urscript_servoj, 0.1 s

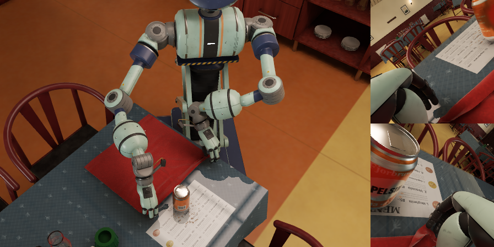R joints 64 36 -57 64 52 -63 12, 719 -306 19, -5 -11 -99, 98 18 -7, 31, tips 15 24 124, 24 69 125, 6 69 126, -10 40 66. L joints 88 0 -110 99 50 -101 133, 499 -44 19, 13 7 -99, -86 -50 -15, 31, tips 15 -24 125, 24 -70 126, 7 -70 125, -10 -40 66. Torso joints 293. Camera 1411 -251 1384, -63 7 -78, 10 99 1
servoj([1.1124, 0.6206, -1.0017, 1.1210, 0.9037, -1.0915, 0.2044]) # right
rq_move(174) # right
set_thumb([0.015, 0.024, 0.124]) # right
set_index([0.024, 0.069, 0.125]) # right
set_middle([0.006, 0.069, 0.126]) # right
set_ring([-0.010, 0.040, 0.066]) # right
servoj([1.5403, 0.0015, -1.9270, 1.7231, 0.8777, -1.7640, 2.3242]) # left
rq_move(173) # left
set_thumb([0.015, -0.024, 0.125]) # left
set_index([0.024, -0.070, 0.126]) # left
set_middle([0.007, -0.070, 0.125]) # left
set_ring([-0.010, -0.040, 0.066]) # left
set_torso([0.293])

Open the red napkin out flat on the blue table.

rq_move(172) # right
set_middle([0.006, 0.070, 0.125]) # right
servoj([1.5463, 0.0354, -1.9313, 1.7241, 0.8661, -1.7398, 2.3010]) # left
set_middle([0.006, -0.069, 0.125]) # left
